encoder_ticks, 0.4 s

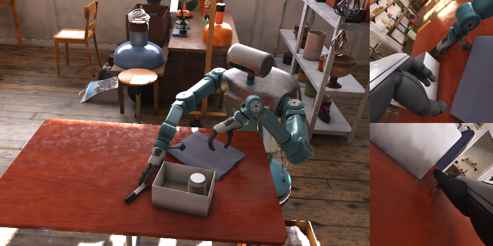R joints 110 -4 -79 32 59 -34 20, 867 32 707, 31 15 -94, 86 39 34, 30, tips 55 104 74, 26 144 97, 4 154 101. L joints 108 41 -42 104 69 -95 25, 655 196 884, 8 -3 -100, -90 42 -9, 45, tips 15 -17 124, 21 -77 125, 4 -77 125. Torso joints 11. Camera 1559 921 1684, -59 -61 -52, -74 67 5
3294,2000,1148,2414,2721,1664,2281,30,55,104,74,26,144,97,4,154,101,3271,2518,1574,3232,2837,962,2335,45,15,-17,124,21,-77,125,4,-77,125,11

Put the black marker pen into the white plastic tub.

3283,2053,1161,2513,2688,1622,2306,29,56,103,74,26,143,97,4,153,102,3273,2517,1574,3232,2837,961,2335,45,15,-17,125,21,-76,125,4,-76,125,10
